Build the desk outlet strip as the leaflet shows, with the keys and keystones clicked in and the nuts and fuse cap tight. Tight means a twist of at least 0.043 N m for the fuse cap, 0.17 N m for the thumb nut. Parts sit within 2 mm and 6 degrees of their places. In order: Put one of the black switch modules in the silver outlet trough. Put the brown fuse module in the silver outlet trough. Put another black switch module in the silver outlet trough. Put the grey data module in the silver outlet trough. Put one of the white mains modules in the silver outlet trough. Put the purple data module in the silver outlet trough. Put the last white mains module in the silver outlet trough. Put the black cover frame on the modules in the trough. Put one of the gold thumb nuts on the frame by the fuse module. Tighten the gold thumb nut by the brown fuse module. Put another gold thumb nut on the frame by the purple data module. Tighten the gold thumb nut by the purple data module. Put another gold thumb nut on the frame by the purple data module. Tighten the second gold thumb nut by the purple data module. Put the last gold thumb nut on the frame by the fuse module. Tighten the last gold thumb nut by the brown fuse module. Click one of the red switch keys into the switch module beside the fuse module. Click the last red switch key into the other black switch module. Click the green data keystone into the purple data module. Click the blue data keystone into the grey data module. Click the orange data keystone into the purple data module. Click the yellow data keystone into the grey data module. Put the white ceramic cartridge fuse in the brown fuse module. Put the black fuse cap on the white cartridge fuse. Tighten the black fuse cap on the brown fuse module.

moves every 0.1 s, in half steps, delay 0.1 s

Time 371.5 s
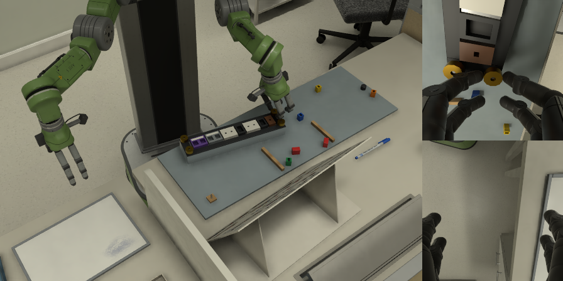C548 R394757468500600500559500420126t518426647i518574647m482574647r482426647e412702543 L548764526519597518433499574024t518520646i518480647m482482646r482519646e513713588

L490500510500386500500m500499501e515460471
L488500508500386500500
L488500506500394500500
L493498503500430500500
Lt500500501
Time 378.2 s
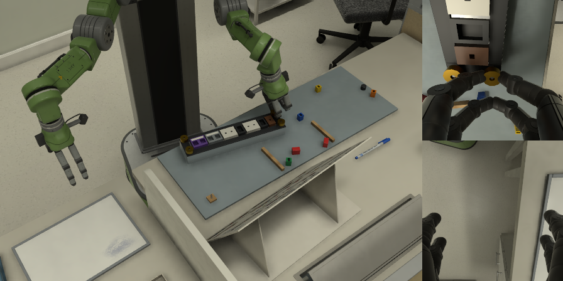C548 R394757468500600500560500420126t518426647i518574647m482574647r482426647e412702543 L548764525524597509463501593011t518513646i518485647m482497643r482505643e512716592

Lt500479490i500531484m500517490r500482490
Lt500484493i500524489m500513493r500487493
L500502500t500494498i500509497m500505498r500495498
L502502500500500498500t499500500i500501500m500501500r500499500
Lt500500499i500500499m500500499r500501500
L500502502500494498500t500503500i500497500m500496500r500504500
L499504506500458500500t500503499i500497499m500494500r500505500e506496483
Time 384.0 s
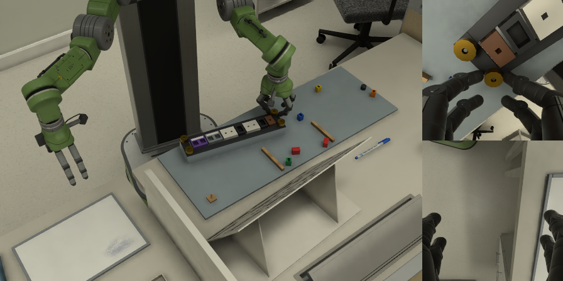C548 R394757468500600500559500420126t518426647i518574647m482574647r482426647e412702543 L546764527505599516404500528023t518520646i518480647m482480647r482520647e514708588

L499500504493482503500
L500500502
Le500508500
hold
hold
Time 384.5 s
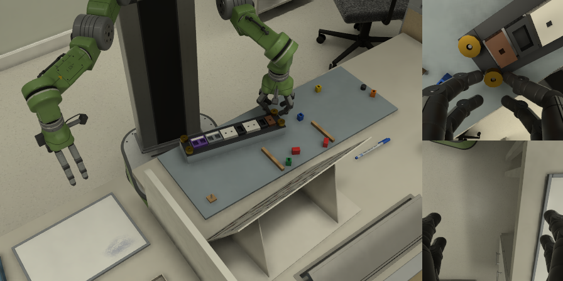C548 R394757468500600500559500420126t518426647i518574647m482574647r482426647e412702543 L546764527503599514402500521023t518520646i518480647m482480647r482520647e514708589

L501500504500504500500
L501500506500506500500t500498501i500503500m500504500r500497500
Lt500496501i500505500m500506500r500494500
Lt500496500i500505500
Lt500499500i500500499m500506500r500494500
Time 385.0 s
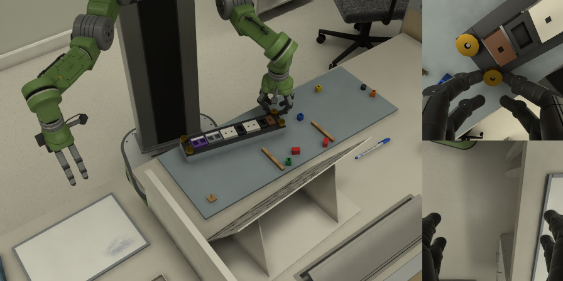C548 R394757468500600500560500420126t518426647i518574647m482574647r482426647e412702543 L546764528503599514403500523020t518518647i518482647m482485647r482516647e514709590

Lt500493497i500510497m500508497r500492497
Lt500480491i500527487m500525487r500476487
Lt500469483i500542475m500537475r500464475
Lt500467481i500545470m500535474r500466475
Lt501467481m500533476
hold
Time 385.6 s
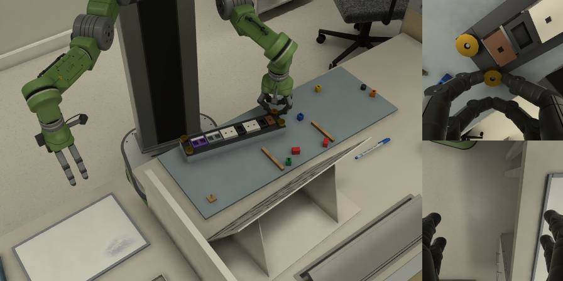C548 R394757468500600500560500420126t518426647i518574647m482574647r482426647e412702543 L546764528503599514403500524016t518515646i518484646m482496642r482505642e514709590

L500498502498500500500
L502498502498508500500r500468477
L502498500500514500500
L502498500500518500500
L502498500500518500500
L502498500500520502500
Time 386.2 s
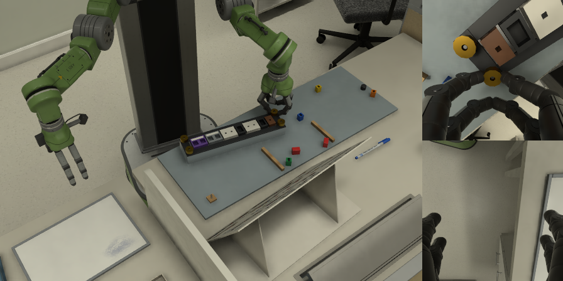C548 R394757468500600500560500420126t518426647i518574647m482574647r482426647e412702543 L546764528505599513406500533015t519515646i518484646m482496642r482505642e514710590

L502498500500518502500
L502498500498512500500
hold
hold
Lt499475487i500536479m500525483r500474484
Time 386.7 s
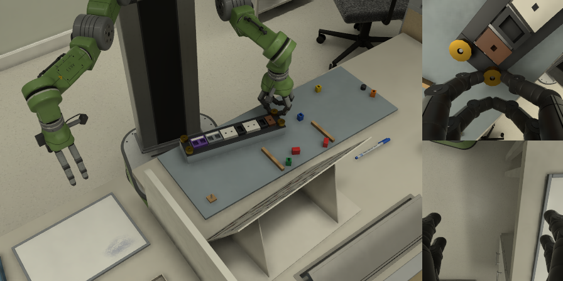C548 R394757468500600500560500420126t518426647i518574647m482574647r482426647e412702543 L547764528506599512410500543015t520515646i518484646m482496642r482505642e514711591

L500496500t500491497i500514496m500509496r500491496
L500494500t500501500i500500501m500500501r500500501
L500494502t500501500i500499500m500499500r500501500
L500490502t500501499i500499499m500499499r500501499
L500486502t500501499i500498499m500499499r500502499
L500476502t500502499i500498499m500498499
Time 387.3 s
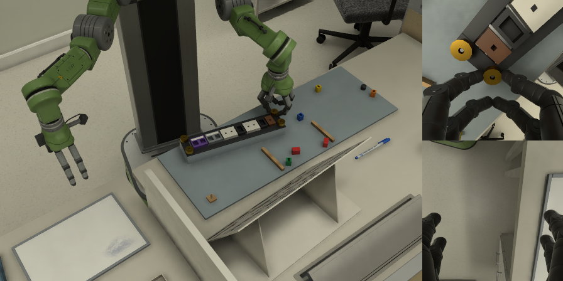C548 R394757468500600500559500420126t518426647i518574647m482574647r482426647e412702543 L547763527506599512410500543021t520518646i518481647m482493643r482508643e514710591

L502468502t500502500
L502462502t499501500i500500499m500492502r500506502e503484495
L500460502t499500501i500501500m500491503r500508503e503486495
L500468502m500491503r500509503
L500478502m500494502r500506502
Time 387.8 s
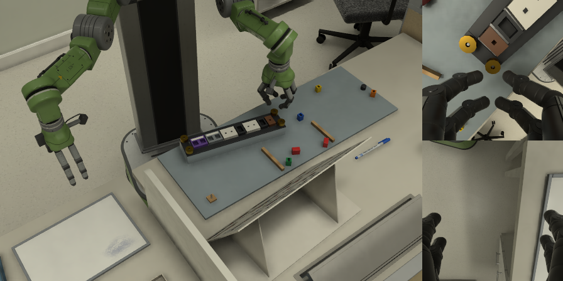C548 R394757468500600500559500420126t518426647i518574647m482574647r482426647e412702543 L547754527506599512410501543023t519519646i518480646m482486645r482514645e514706590

L499490504r500504501
Lm500498501r500502501
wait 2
Lt499503501i500497501m500496501r500503501
Lt499516504i500484504m500484504r500516504
Lt500532504i500465504m500465504r500535504
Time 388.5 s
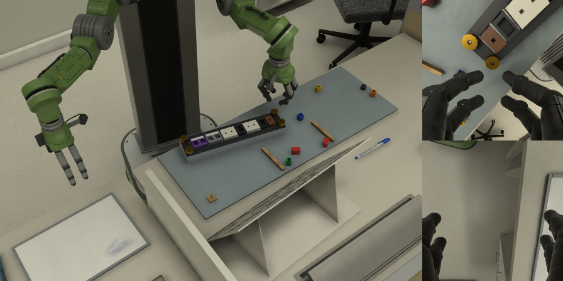C548 R394757468500600500560500420126t518426647i518574647m482574647r482426647e412702543 L546752527506599512410500543025t518521647i518479647m482479647r482521647e514705590

Lt500547500i500453500m500453500r500547500
Lt500537497i500459496m500459496r500541496
Lt500524495r500525495
Lt500511497
Li500497499
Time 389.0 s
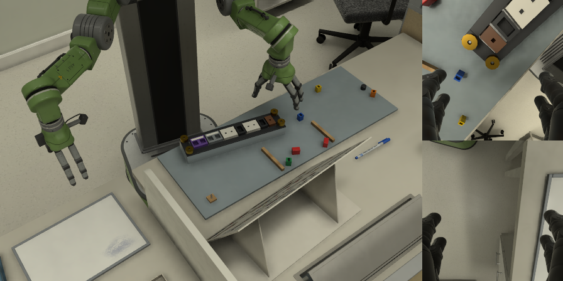C548 R394757468500600500560500420126t518426647i518574647m482574647r482426647e412702543 L546752527506599512410500543125t518570648i518429648m482429648r482571648e514705590

hold
Lt500499500
L503502495500498500500t500492500i500506500m500506500r500494500
L507506485502494500500t500487500i500512500m500511500r500489500
L513512468504488499500t500489500i500512500m500512500r500488500
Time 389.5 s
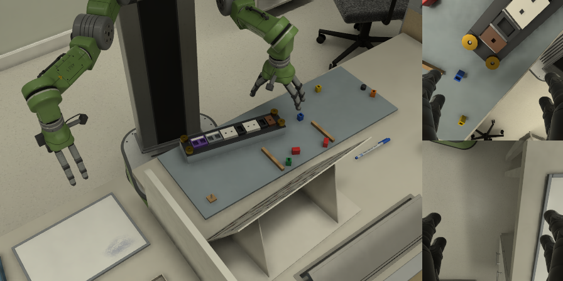C548 R394757468500600500560500420126t518426647i518574647m482574647r482426647e412702543 L547753527506599512409500542125t518571647i518430647m482429647r482571647e515705588

L519520451507480497500t500491500i500511500m500511500r500489500
L525528436511470496500t500494500i500511500m500511500r500489500
L527530426513460495500t500494500i500511500m500511500r500489500
L528530422515456495500t500495500i500511500m500511500r500489500
L528530422513456495500t500494500i500511498m500511499r500489499
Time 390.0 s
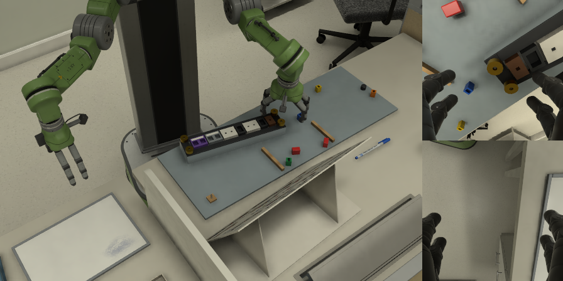C548 R394757468500600500559500420126t518426647i518574647m482574647r482426647e412702543 L552759514504597522403499522096t518558647i518446647m482446647r482554647e521702572

L528530428511460496500t500493499i500511493m500512494r500489494
L525528436509468498500t500492499i500512488m500512489r500488489
L519526453504478499500t500491498i500513486m500513485r500487485
L510526474500488498500t500491495i500511490m500511489r500489489
Re500498498 L504520491t500491492i500511495m500510494r500489494e507514485
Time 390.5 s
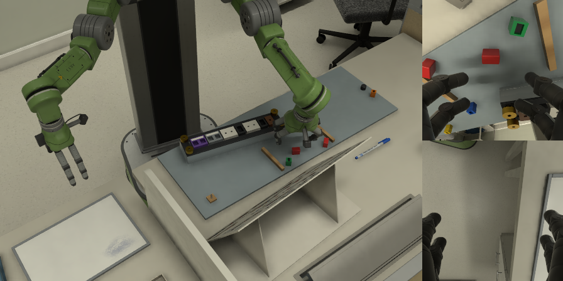C548 R394757468500600500560500420126t518426647i518574647m482574647r482426647e412702543 L558767496496594535401500490062t518545646i518467634m482467634r482533634e532693545

L500510498498498500500t500490488i500504498m500505498r500495498
Lt500488488i500505499m500505499r500496499
L502498502t500490493r500497500
Lt500492497m500503500
Lt500494499r500498500
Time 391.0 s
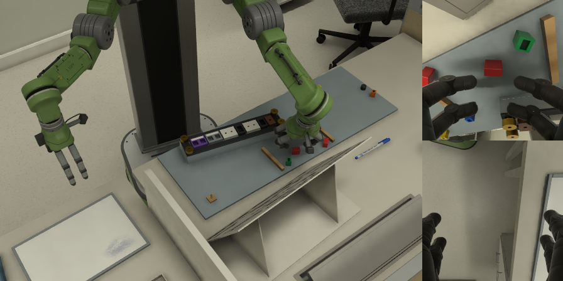C548 R394757468500600500559500420126t518426647i518574647m482574647r482426647e412701543 L559769495496594534401500488037t518529631i518475630m482475630r482525631e533695544

Lt500504503i500504499m500504499r500496499
Re500490498 Lt500498500i500501500m500501500r500499500e500490498
L497504503m500499500
L497512505
L497520505500502500500t500498499r500501500
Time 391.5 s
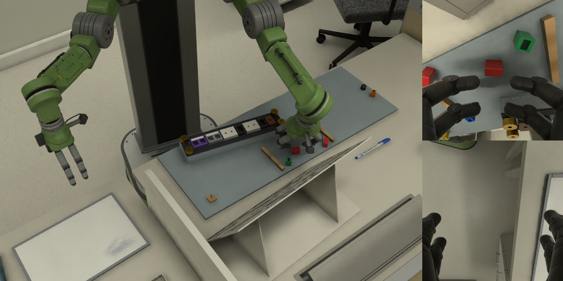C548 R394757468500600500560500420126t518426647i518574647m482574647r482426647e412700543 L559769495496594534401500488032t518526632i518478630m482478630r482522631e533694544

L500516502
L500514502
L502510502
hold
hold
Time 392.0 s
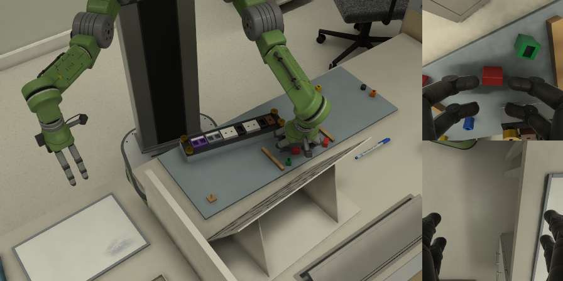C548 R394757468500600500560500420126t518426647i518574647m482574647r482426647e412700543 L558774496496594534401500489030t518524631i518477630m482476630r482523631e533696544

Lt500498500i500501500m500501500r500498500
Lt500493500i500507500m500507500r500493500
L500500502t500492500i500508500m500509500r500492500
Lt500498499i500503499m500503499r500497499
Lt500498498i500506497m500505497r500495497
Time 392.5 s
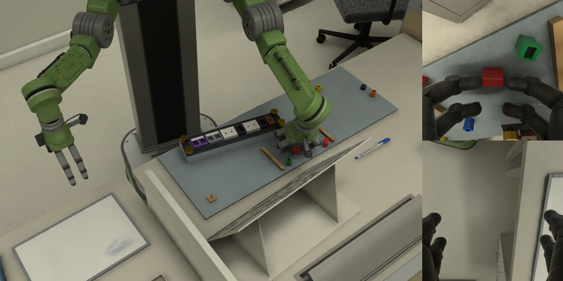C548 R394757468500600500560500420126t518426647i518574647m482574647r482426647e412700543 L558774496496594534401500489021t518518631i518481631m482482630r482517631e533696544

Lt500495496i500510494m500507495r500492495
hold
Lt500492497i500510496m500507498r500493497
Lt500492497i500511496m500505499r500495499
hold
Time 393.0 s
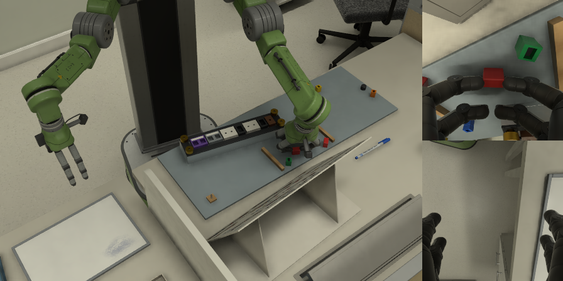C548 R394757468500600500560500420126t518426647i518574647m482574647r482426647e412700543 L558774496496594534401500489019t518518630i518483629m482490626r482509626e533696544

Lt500492497i500512495m500502500
hold
hold
L499482504498508500500
L498462508498520502500
L493448515493536505500
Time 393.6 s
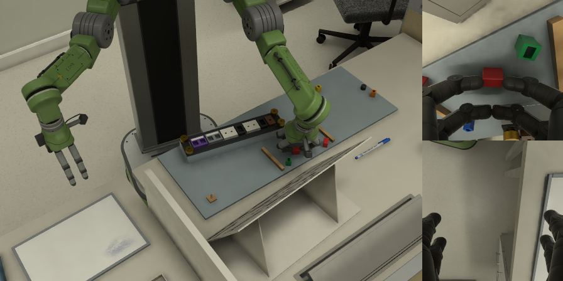C548 R394757468500600500560500420126t518426647i518574647m482574647r482426647e412700543 L558772496498594533400500493019t518517631i518482630m482492626r482507626e531696546

L486446524490552506500
L478456532492560508500e469524557
L474470535494564509500e471528555
L472484535493564511500e474530554
Re500498498 L472490533495564513500e476530552
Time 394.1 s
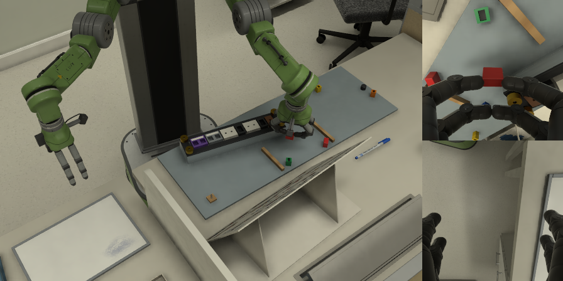C548 R394757468500600500559500420126t518426647i518574647m482574647r482426647e412700543 L554761502506597525409496541019t518517631i518482630m482492626r482507626e523702561

L470496534497562514500
L468498534497562512500
L463500537499564512500
L461500538501560513500
L461504536502548511500
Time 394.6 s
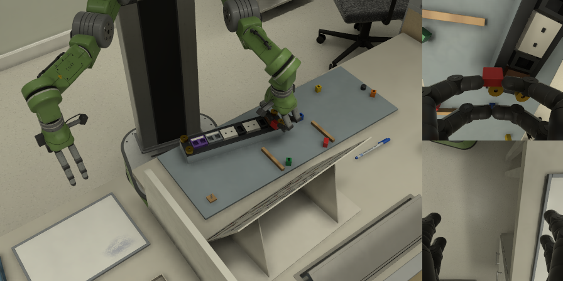C548 R394757468500600500560500420126t518426647i518574647m482574647r482426647e412700543 L545760510508598517446490583019t518517631i518482630m482492626r482507626e517708574

L469508530500534508500
L482508518501518506500
hold
L500500502502500500500
hold
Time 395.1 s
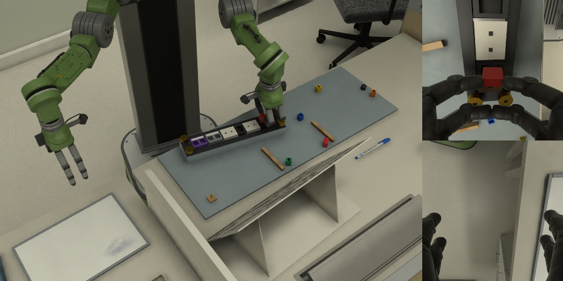C548 R394757468500600500560500420126t518426647i518574647m482574647r482426647e412700543 L540762515506599516465487593019t518517631i518482630m482492626r482507626e516710579

hold
L502502500501500504500
L504506501503502507500
L504508501503502505500
L502508500
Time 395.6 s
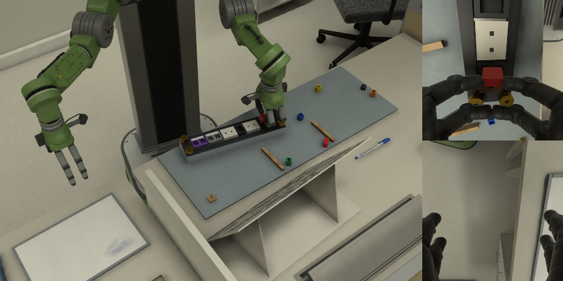C548 R394757468500600500560500420126t518426647i518574647m482574647r482426647e412700543 L540763515504598518466485593019t518517631i518482630m482492626r482507626e516709577

L502504500
L502502502
L504502501
L504502501
L502500500498500491500
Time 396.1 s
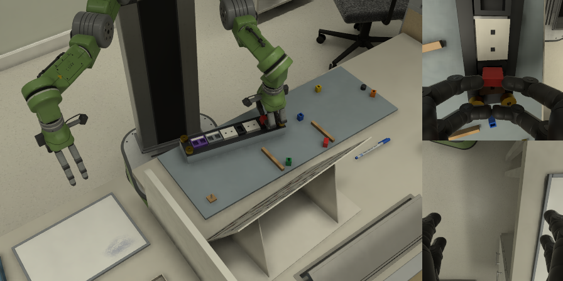C548 R394757468500600500560500420126t518426647i518574647m482574647r482426647e412700543 L541764515503598518466484593019t518517631i518483630m482492626r482507626e517710577

L500500502498500483500
L496500501497500479500
L496500501496500481500
L498500502
L500502502499498496500
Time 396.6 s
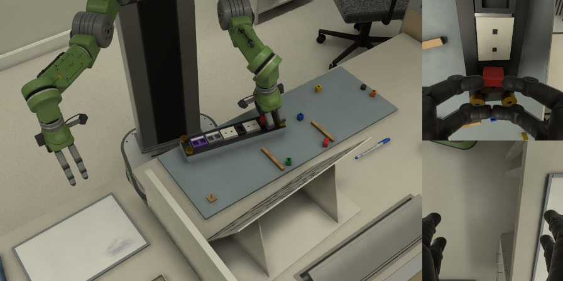C548 R394757468500600500560500420126t518426647i518574647m482574647r482426647e412700543 L540764514516597516465491593018t518517631i518483630m482492626r482507626e514712579

hold
hold
L500498502500500498500
L500498502500500490500
L498498502500502480500
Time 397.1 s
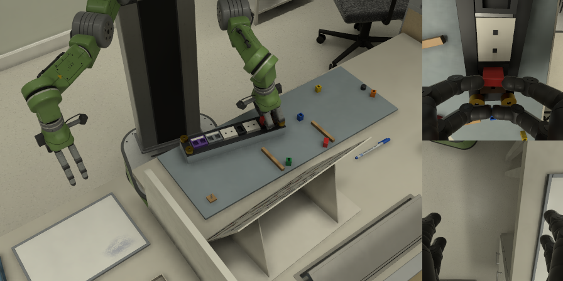C548 R394757468500600500560500420126t518426647i518574647m482574647r482426647e412700543 L540764515519597516464492593019t518517631i518483630m482492626r482507626e513713580

L496496501500502473500
L494496501500500473500
L494498501500500473500
L494500501501500476500
L496502501502500484500
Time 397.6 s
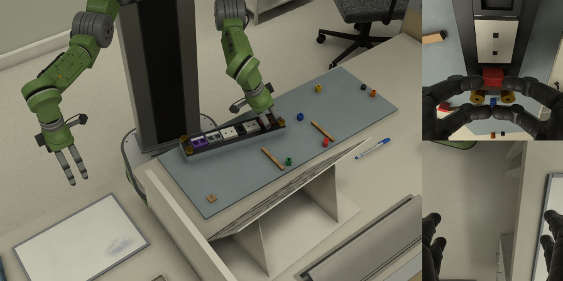C548 R394757468500600500560500420126t518426647i518574647m482574647r482426647e412700543 L539763515540590516464499593019t518517631i518483630m482492626r482507626e510715581

L500506502
L502510502
L502510502
hold
hold
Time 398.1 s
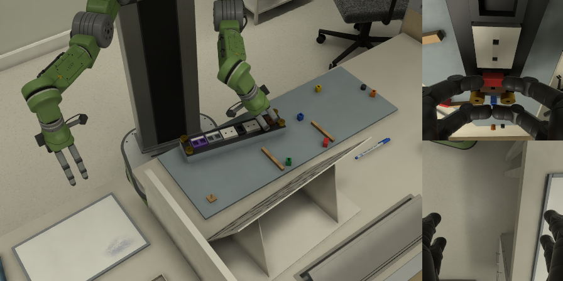C548 R394757468500600500560500420126t518426647i518574647m482574647r482426647e412700543 L539765515544588517464501593019t518517631i518483630m482492626r482507626e510715581

hold
L502500502t500496498i500506498
L502498502t500499500i500501500
L502492502t500501500i500499500m500499500r500501500
L503486503t500502500i500499500m500498500r500502500
L503484503t500502499i500498499m500497500r500503500
L503486505502500500500t500503499i500498499m500496500r500504500
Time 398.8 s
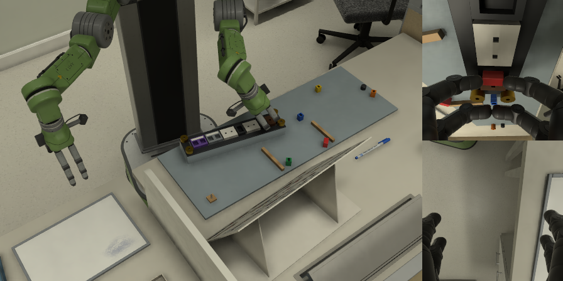C548 R394757468500600500560500420126t518426647i518574647m482574647r482426647e412700543 L540763515544588517464501593023t518519631i518481631m482491626r482508626e510714581

Lt500505499i500494499m500490502r500511502
Lt500503500i500496500m500490503r500511503
Li500498501m500491504r500510504
Lt500490500i500504500m500501503r500499503
Lt500491500i500505500m500503502r500497502
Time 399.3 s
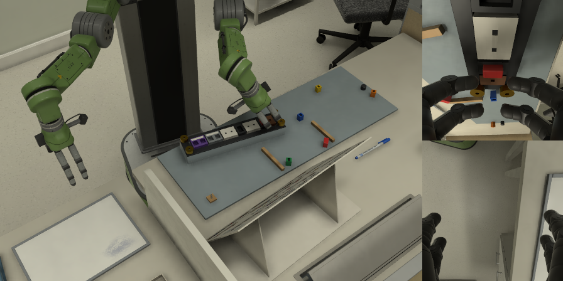C548 R394757468500600500559500420126t518426647i518574647m482574647r482426647e412700543 L540762515544588518464500593031t518523630i518476630m482481629r482519629e510714581

Li500505500
Lt500497500i500505500m500505500r500495500
Li500505500m500505500r500495500
Li500505500m500505500r500495500
Lt500498500i500505500m500505500r500495500
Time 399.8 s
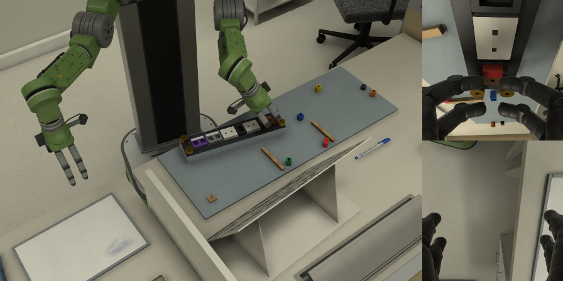C548 R394757468500600500560500420126t518426647i518574647m482574647r482426647e412700543 L540762515544588518464500593014t518514630i518484630m482487630r482513630e510714581

Lt500497500i500505500m500505500r500495500
Lt500497500i500505500m500505500r500495500
Lt500496500i500505500m500505500r500495500
Lt500496500i500505500m500504500r500496500
Lt500496500i500505500
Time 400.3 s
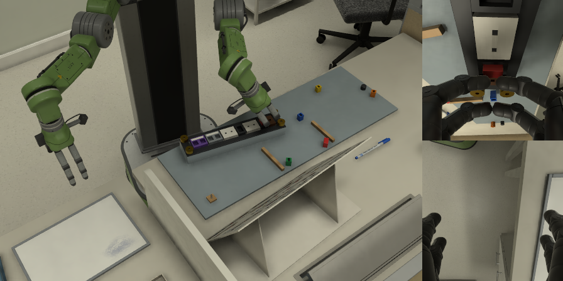C548 R394757468500600500560500420126t518426647i518574647m482574647r482426647e412700543 L540762515544588518464500593003t518510630i518491630m482493631r482507631e510714581

Lt500496500i500504500
Lt500500499i500501500
Lt500498498i500504497m500507496r500494496
Lt500496497i500507496m500509495r500491495
Lt500496498
L502500502
L502502502
L502504502
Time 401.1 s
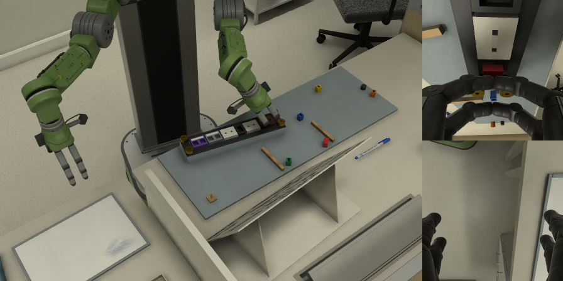C548 R394757468500600500560500420126t518426647i518574647m482574647r482426647e412700543 L540762515544588518464499593000t518507630i518495630m482494631r482506631e510714581

L500506500
L500506500
L500508502502500500500i500504497m500507496r500493496
Li500505497r500492496
Lm500508496
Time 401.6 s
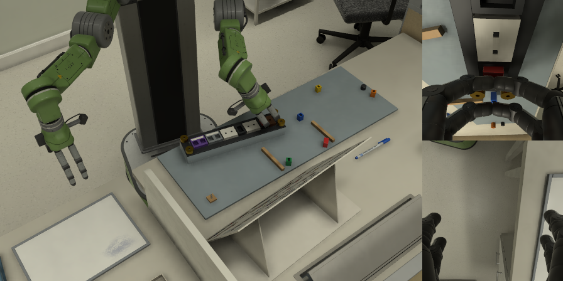C548 R394757468500600500560500420126t518426647i518574647m482574647r482426647e412700543 L540763515544588518464499593000t518507630i518495630m482494631r482506631e510714580

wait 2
L502484502t500492496i500512493m500514491r500485491
L510466500500504500500t500490494i500515490m500518487r500482487
L548472486500514502500t500496496i500508493m500510491r500490491
L586494474499524506500t500508499i500493499m500495497r500505497
L610510465496534509500t500517502i500483501m500484499r500517499
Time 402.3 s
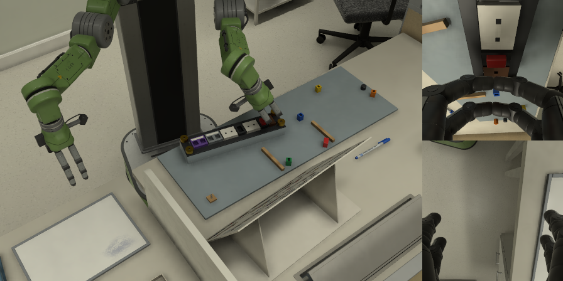C548 R394757468500600500560500420126t518426647i518574647m482574647r482426647e412700543 L546759513544589515470498595000t518506629i518495629m482494630r482506630e512714578

L615516464496542509500t500516502i500482502m500482501r500518501
L617516463496546509500i500486502m500486502r500514502
L615516462498546510500
L613516464498542510500
L604518466498536508500
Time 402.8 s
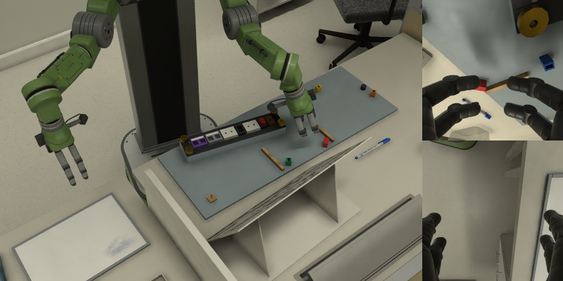C548 R394757468500600500559500420126t518426647i518574647m482574647r482426647e412700543 L575763503537593500505498600030t518523631i518477630m482477630r482523630e523717572

L573526477497524503500
L540530488498512502500
L513522499
L502506500
hold
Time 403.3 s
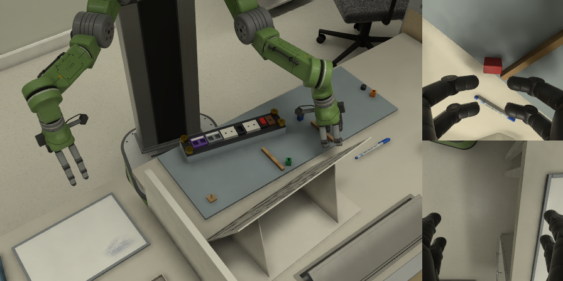C548 R394757468500600500560500420126t518426647i518574647m482574647r482426647e412700543 L588769498533594494519499598031t518523631i518477630m482477630r482523630e529716568

hold
L500508500498506498500e497494503
L500514500498508498500e496496507
L500518500498506500500e497502505
L500520502
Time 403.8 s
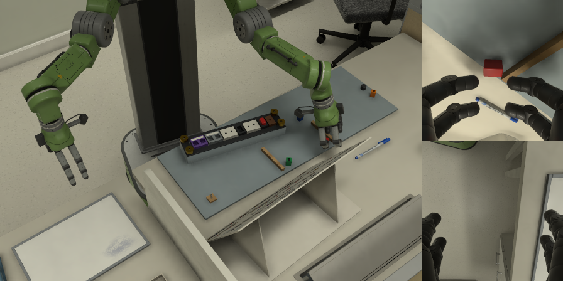C548 R394757468500600500559500420126t518426647i518574647m482574647r482426647e412699543 L588771498534594492523500597031t518523631i518477630m482477630r482523630e528716570

L500514502
L500510502
hold
hold
hold
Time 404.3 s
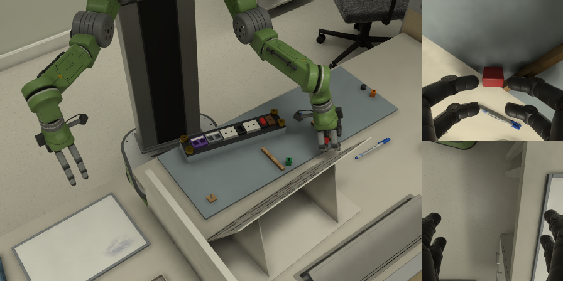C548 R394757468500600500559500420126t518426647i518574647m482574647r482426647e412699543 L588774498534594492523500597031t518523631i518477630m482477630r482523630e528717570

Lt500494500i500505500m500505500r500495500
Li500511500m500511500r500489500
hold
Lt501500500i500502500m500505500r500495500
Lt500501499i500502498m500501499r500500499
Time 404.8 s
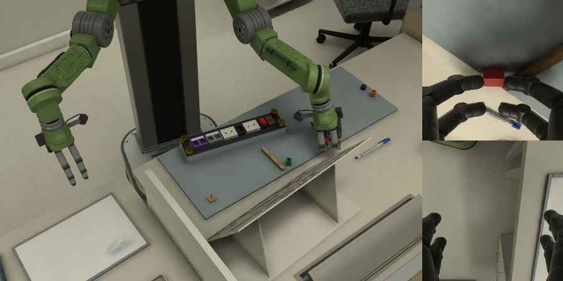C548 R394757468500600500559500420126t518426647i518574647m482574647r482426647e412699543 L588774498534594491523500597021t518519631i518483632m482486630r482514630e528717570

Lt500497497i500506496m500503497r500497497
Lt500494496i500511494m500508495r500492495
Lt500493496i500511495m500508495r500491495
Lt500491497i500512495m500508497r500492497
L500500502i500512495r500495499
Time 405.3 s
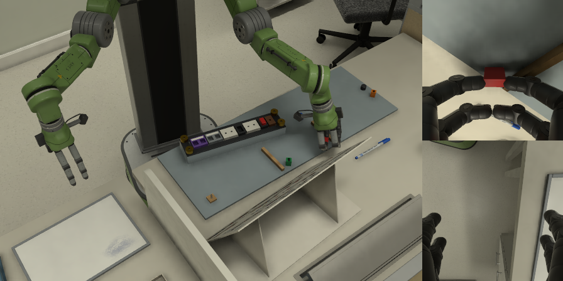C548 R394757468500600500560500420126t518426647i518574647m482574647r482426647e412699543 L588774498534594492523500597019t519519630i518484630m482493626r482507626e528717570

hold
Li500513494
hold
hold
L500482502
L495464503500496502500
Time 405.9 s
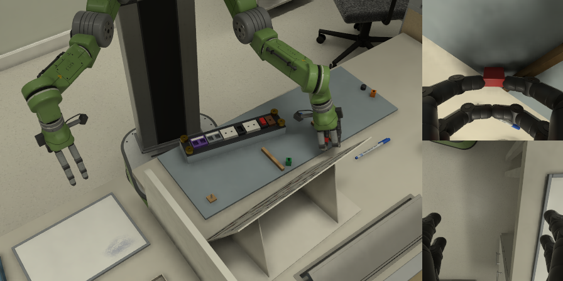C548 R394757468500600500559500420126t518426647i518574647m482574647r482426647e412699543 L588774498534594492523500597019t519518630i518484630m482493627r482506627e528717570

L476440507497490503500
L450432511497484505500
L425440514498478510500
L406458516497474512500
L396478518495470513500
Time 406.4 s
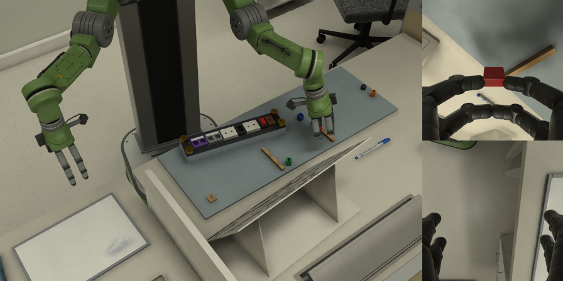C548 R394757468500600500559500420126t518426647i518574647m482574647r482426647e412699543 L576760500530595493511504599019t519518630i518484630m482493627r482506627e523714573

L391492521495468513500
L391500521495468513500
L391502521493470513500
L391502521493470513500
L391502521493470513500e474500533
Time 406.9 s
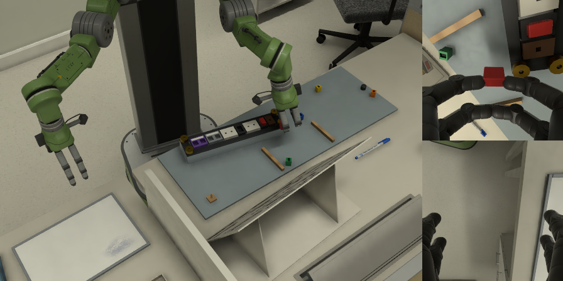C548 R394757468500600500559500420126t518426647i518574647m482574647r482426647e412699543 L549759504522597494483510598019t519518631i518484630m482493627r482506627e514713582

L391502519493474511500
L396504518494478509500
L419510515494484507500
L446518510497490505500
L474516506
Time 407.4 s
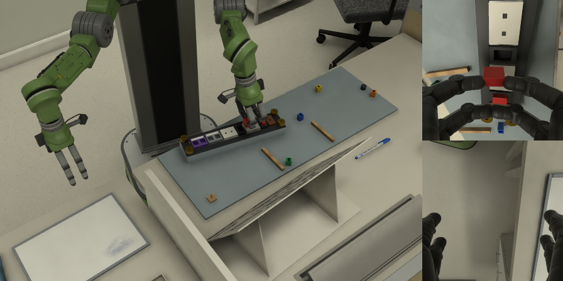C548 R394757468500600500560500420126t518426647i518574647m482574647r482426647e412700543 L526759508518598492465514593019t519518631i518484630m482493627r482506627e510713588

hold
hold
hold
L502498502500500502500
L504502501499500504500
